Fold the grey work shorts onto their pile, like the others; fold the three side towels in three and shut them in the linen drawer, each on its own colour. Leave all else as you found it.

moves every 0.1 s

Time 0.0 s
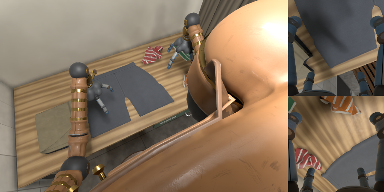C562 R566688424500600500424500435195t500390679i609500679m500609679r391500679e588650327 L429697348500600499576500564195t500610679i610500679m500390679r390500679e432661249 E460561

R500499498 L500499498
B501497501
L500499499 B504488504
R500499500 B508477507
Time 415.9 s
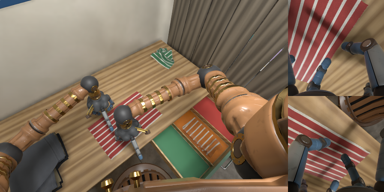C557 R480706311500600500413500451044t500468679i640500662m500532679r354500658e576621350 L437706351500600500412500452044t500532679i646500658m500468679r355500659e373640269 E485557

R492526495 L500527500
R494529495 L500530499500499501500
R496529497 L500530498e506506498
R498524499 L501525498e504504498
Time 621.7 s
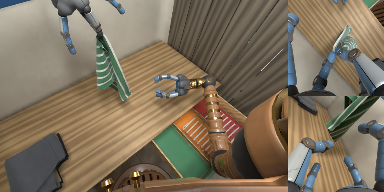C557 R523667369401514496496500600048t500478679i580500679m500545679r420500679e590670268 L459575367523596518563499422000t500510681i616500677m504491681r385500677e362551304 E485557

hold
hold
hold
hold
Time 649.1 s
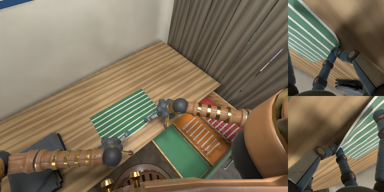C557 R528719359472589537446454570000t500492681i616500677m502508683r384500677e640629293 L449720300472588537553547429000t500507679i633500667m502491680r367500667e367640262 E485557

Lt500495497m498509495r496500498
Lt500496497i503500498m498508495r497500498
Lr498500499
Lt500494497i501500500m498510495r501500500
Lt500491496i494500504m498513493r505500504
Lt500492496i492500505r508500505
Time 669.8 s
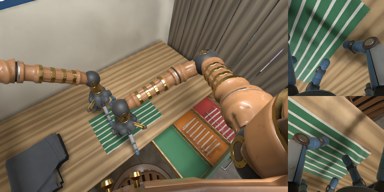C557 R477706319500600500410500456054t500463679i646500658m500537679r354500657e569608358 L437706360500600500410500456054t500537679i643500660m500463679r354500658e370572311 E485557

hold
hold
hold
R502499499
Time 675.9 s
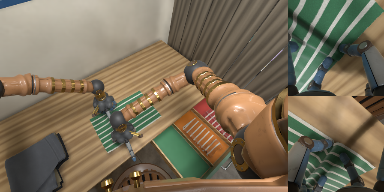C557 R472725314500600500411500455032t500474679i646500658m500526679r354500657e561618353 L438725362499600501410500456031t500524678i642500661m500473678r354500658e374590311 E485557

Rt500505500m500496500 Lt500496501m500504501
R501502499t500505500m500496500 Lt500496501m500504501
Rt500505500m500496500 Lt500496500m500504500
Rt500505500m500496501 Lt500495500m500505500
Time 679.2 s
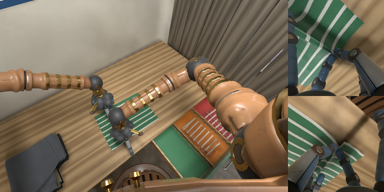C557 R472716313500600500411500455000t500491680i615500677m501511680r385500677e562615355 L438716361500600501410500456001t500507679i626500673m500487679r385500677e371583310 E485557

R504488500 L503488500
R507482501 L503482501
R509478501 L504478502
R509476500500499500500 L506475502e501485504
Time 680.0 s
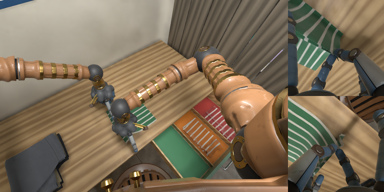C557 R478697315500600500411500454000t500491680i615500677m501511680r385500677e570604359 L443697363500600500411500455001t500507679i626500673m500487679r385500677e371571312 E485557

R512478503500499499500 L510475502500500500500e503489503
R511477503 L510474503e504488504
R510477502 L510477502e505489504
R510477501 L511478502500499500500e506490505
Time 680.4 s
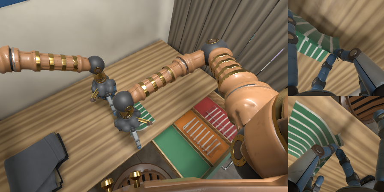C558 R483686316500600500411500454000t500491680i615500677m501511680r385500677e575597361 L447686364500600500411500455001t500507679i626500673m500487679r385500677e372565313 E485557

R511476502 L511477502
R512478501 L511479501
R512476501 L511476503
R513476501500499500500 L512477503e507490505
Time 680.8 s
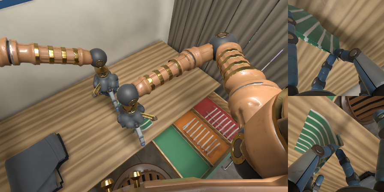C557 R488676317500600500411500454000t500491680i615500677m501511680r385500677e580590362 L452676366500600501411500454001t500507679i626500673m500487679r385500677e374560314 E485557

R514476502 L513477502e508487505
R513478503 L513477501500499500500
R513480503500500499500 L514478501
R515479504 L514479502
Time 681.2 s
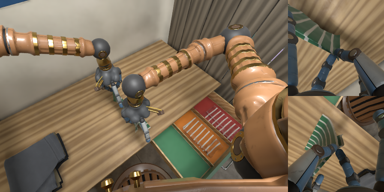C557 R494665319500600501412500453000t500491680i615500677m501511680r385500677e587583362 L458665367500600501412500453001t500507679i626500673m500487679r385500677e377553316 E485557

R517481505e521481496 L515481503
R517482505500499500500 L516481505
R517483505 L517481505
R518485506 L518484506500499500500
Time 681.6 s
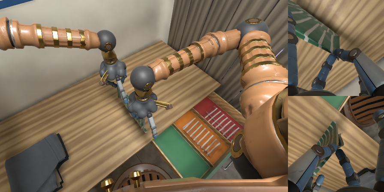C557 R501658322500600501412500452000t500491680i615500677m501511680r385500677e598576359 L465658369500600500412500453001t500507679i626500673m500487679r385500677e381551319 E485557

R519486507 L519485507e516495509
R520489508 L520488507e519496510
R522493508500499499500 L521490508e519500510
R523496509 L522495509e520504511
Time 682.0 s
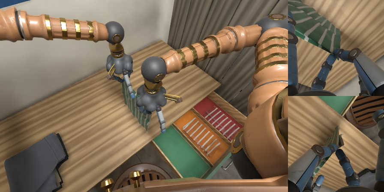C557 R511652326500600501413500451000t500491680i615500677m501511680r385500677e610570354 L474652373500600500412500453001t500507679i626500673m500487679r385500677e389548323 E485557

R521497510 L521498511e521506512
R517499508 L516500509e517507509
R513500506 L511500506e512505506
L504499503
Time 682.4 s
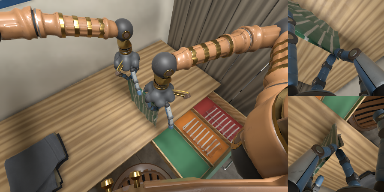C558 R519653330500600500413500451000t500491680i615500677m501511680r385500677e619568348 L481652377500600500412500453001t500507679i626500673m500487679r385500677e396550326 E485557

R500499499
L498500498
hold
hold
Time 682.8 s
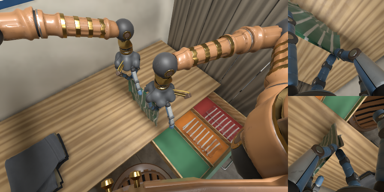C557 R519653330501600501413501451000t500491680i615500677m501511680r385500677e620568348 L482653378500600500412500453001t500507679i626500673m500487679r385500677e397551327 E485557

hold
R500499499 L500499499
hold
hold
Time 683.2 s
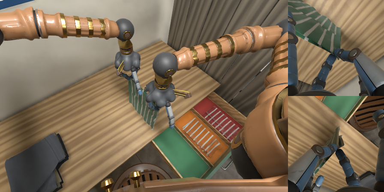C558 R519653331500600501413501451000t500491680i615500677m501511680r385500677e620568348 L482653378500600500412500453001t500507679i626500673m500487679r385500677e396551327 E485557

hold
hold
hold
hold
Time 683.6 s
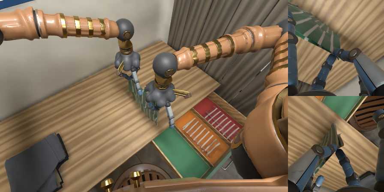C558 R519653331501600501413501451000t500491680i615500677m501511680r385500677e620568348 L482653378500600500412500453001t500507679i626500673m500487679r385500677e396551327 E485557

hold
hold
hold
hold
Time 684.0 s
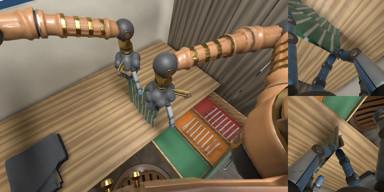C558 R519653331501600501413501451000t500491680i615500677m501511680r385500677e620568348 L482653378500600500412500453001t500507679i626500673m500487679r385500677e396551327 E485557

hold
hold
hold
hold
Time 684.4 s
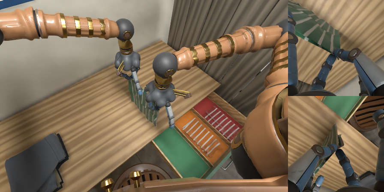C558 R519653331501600501413501451000t500491680i615500677m501511680r385500677e620568348 L482653378500600500412500453001t500507679i627500673m500487679r385500677e396551327 E485557

hold
hold
hold
hold
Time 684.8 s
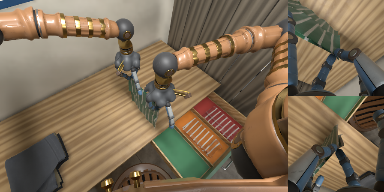C558 R519653331501600501413501451000t500491680i615500677m501511680r385500677e620568348 L482653378500600500412500453001t500507679i627500673m500487679r385500677e396551327 E485557

hold
hold
hold
hold
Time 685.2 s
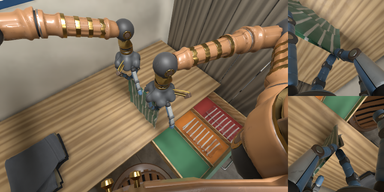C558 R519653331501600501413501451000t500491680i615500677m501511680r385500677e620568348 L482653378500600500412500453001t500507679i627500673m500487679r385500677e396551327 E485557

hold
hold
hold
hold
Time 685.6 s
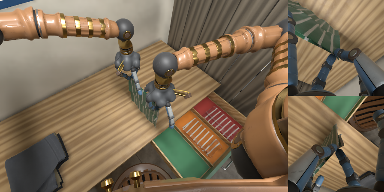C558 R519653331501600501413501451000t500491680i615500677m501511680r385500677e620568348 L482653378500600500412500453001t500507679i627500673m500487679r385500677e396551327 E485557

hold
hold
hold
hold
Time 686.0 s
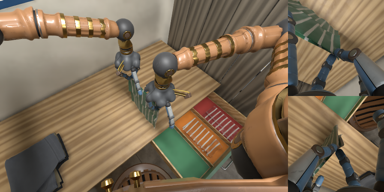C558 R519653331501600501413501451000t500491680i615500677m501511680r385500677e620568348 L482653378500600500412500453001t500507679i627500673m500487679r385500677e396551327 E485557

hold
hold
hold
hold
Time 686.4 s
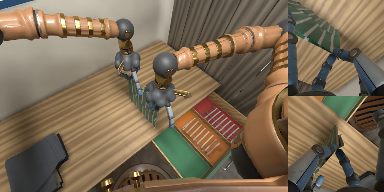C558 R519653331501600501413501451000t500491680i615500677m501511680r385500677e620568348 L482653378500600500412500453001t500507679i627500673m500487679r385500677e396551327 E485557

hold
hold
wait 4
R502503501 L503503500
R504506504 L507507503
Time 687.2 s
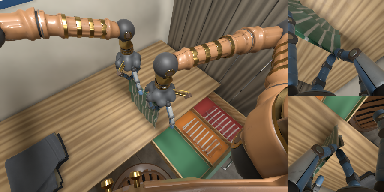C557 R520654331501600501413501451000t500491680i615500677m501511680r385500677e621568348 L483654378500600500412500453001t500507679i627500673m500487679r385500677e397551327 E485557

R509509507500501500500 L511511506501499500500
R513512510 L513514509
R515514511 L515515510
R515515511500500500500 L516515511e521515508
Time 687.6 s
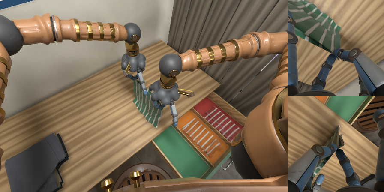C558 R526660336501600500412501452000t500491680i615500677m501511680r385500677e627570343 L489660383500600500412500452001t500507679i627500673m500487679r385500677e404557330 E485557

R515515510 L516515510e523513508
R515515510 L515515510e522514507
R515515511 L514515510e521516506
R514515511 L514515510501500499500e521515506
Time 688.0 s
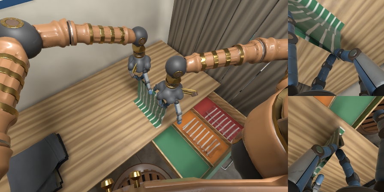C557 R533667342500600500412500452000t500491680i615500677m501511680r385500677e633572337 L496667388500600500412500452001t500507679i627500673m500487679r385500677e413561333 E485557

R514514511 L514515510
R515514510 L514514511
R515515509 L514515510
R514515508e508502491 L513515510
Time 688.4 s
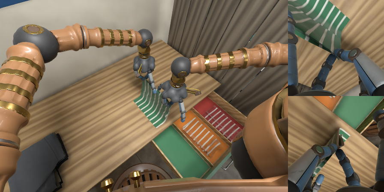C558 R540674347500600500412500452000t500491680i615500677m501511680r385500677e638574332 L503674394500600500412500452001t500507679i627500673m500487679r385500677e422568335 E485557

R513516508 L513516509
R512517509 L514516508
R512517509 L513518508
R513516510 L512517509
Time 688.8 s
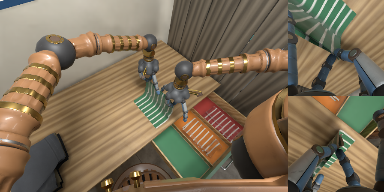C558 R546683351500600500412500452000t500491680i615500677m501511680r385500677e640577328 L509683398500600500412500452001t500507679i627500673m500487679r385500677e432576335 E485557

R514517509 L513518508
R513517508 L513517508
R510514506 L510513507
R507510504 L506509504
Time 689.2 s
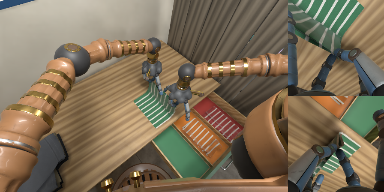C558 R551690355500600500412500452000t500491680i615500677m501511680r385500677e642580325 L514691402500600500412500452001t500507679i627500673m500487679r385500677e442583334 E485557

R502505501 L503504502
hold
hold
hold
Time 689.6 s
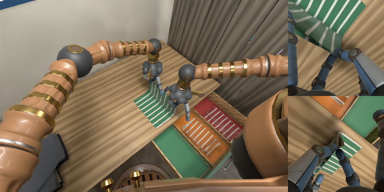C558 R551691356500600500412501452000t500491680i615500677m501511680r385500677e642581325 L515691403500600501412501452001t500507679i627500673m500487679r385500677e444584334 E485557

hold
hold
L499498498
R499498498 L498498497
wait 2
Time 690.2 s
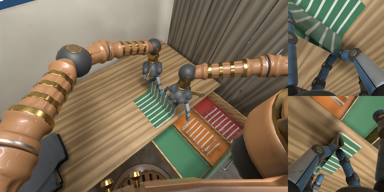C558 R551691356501600500412501452000t500491680i615500677m501511680r385500677e642580325 L515691403500600501412501452001t500507679i627500673m500487679r385500677e443584334 E485557

hold
hold
hold
hold
hold
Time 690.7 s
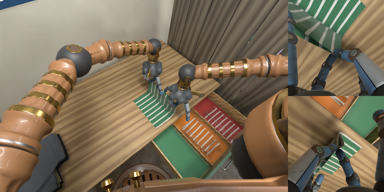C558 R551691356500600500412501452000t500491680i615500677m501511680r385500677e642580325 L515691403500600501412501452001t500507679i627500673m500487679r385500677e443584334 E485557

hold
hold
hold
hold
hold
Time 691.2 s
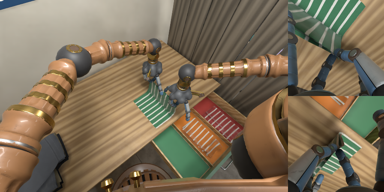C558 R551691356501600500412501452000t500491680i615500677m501511680r385500677e642580325 L515691403500600501412501452001t500507679i627500673m500487679r385500677e443584334 E485557

R498502498501500499500 L497501498501500499500e500501500
R496505497502500497500 L494504496502500497500e491501501
R491505494503500496500 L490504494503500495500
R488503491504500495500 L488502492503500495500
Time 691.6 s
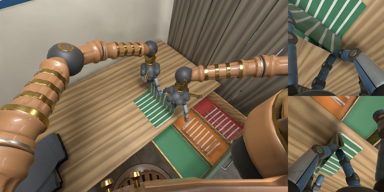C558 R549692354505600504412506452000t500491680i615500677m501511680r385500677e639582328 L512692401505600505413507452001t500507679i627500673m500487679r385500677e436583334 E485557

R486501490504500495500 L486501490503500495500
R487501490504500495500 L488501489503500495500
R488502489503500495500 L489501489503500495500
R488503489503500496500 L489503488503500496500e478500497
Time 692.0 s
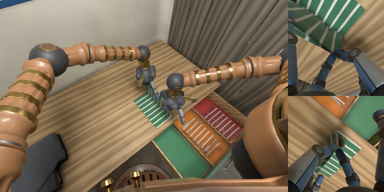C558 R544693350512599509413515453000t500491680i615500677m501511680r385500677e633586334 L508694397512599509413515452001t500507678i627500673m500487679r385500677e423582333 E485557

R487504490503500496500 L488504489503500496500
R487505490503500496500 L488505491503500496500
R488507490503499495500 L487507491502500496500
R489509490503499495500 L489509491502500496500
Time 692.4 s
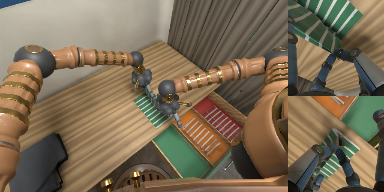C558 R539696347518597513415523453000t500491680i615500677m501511679r385500677e625591340 L503696394518597514415522453001t500507678i627500673m500487679r385500677e413582331 E485557

R490509491503500496500 L491510492503500496500
R492509492503500497500 L492510492503500496500
R492510492503500497500 L492509492502500496500e487507494
R492509492503500497500 L490510492502500497500
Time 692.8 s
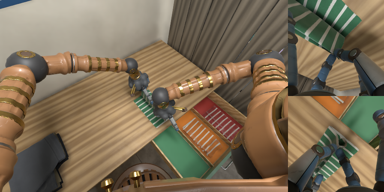C558 R536701344523596518416529454000t500491680i615500677m501510679r385500677e617597344 L499701391523596517416529454001t500507678i627500673m500487679r385500677e406586329 E485557

R491510492502500497500 L490510492502500497500
R491511492502500497500 L490510492502500497500
R492508494502500498500 L492508494502500497500
R494505496501500498500 L495505495502500498500
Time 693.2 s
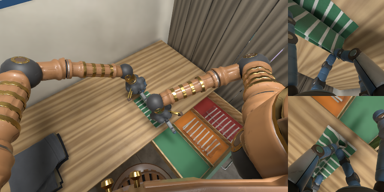C558 R533705341527594520417533455000t500491680i615500677m501510679r385500677e610603346 L496706389527594520417534455001t500507678i627500673m500487680r385500677e400589326 E485557

R498502497 L498502496
R499500498
hold
hold
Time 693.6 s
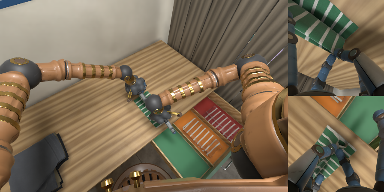C557 R532706341527594520417534455000t500491680i615500677m501510679r385500677e609604346 L496706388528594521417534455001t500507678i627500673m500487679r385500677e399590325 E485557

hold
hold
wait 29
R498501498501500499500 L498501497
R496504496502500499500 L496504495501500499500
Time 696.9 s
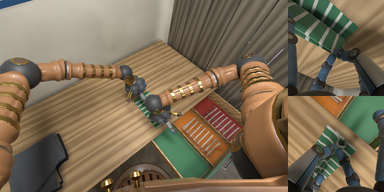C557 R532706341528594521417534455000t500491680i615500677m501510679r385500677e608604346 L496707388527594521417534455001t500507678i627500673m500487679r385500677e399590325 E485557

R493507494502500498500 L494507494502500498500
R491508493503500497500 L493508493503500497500
R490508492503500497500 L492509493503500497500e491507494
R491509492503500497500 L491509493502500497500
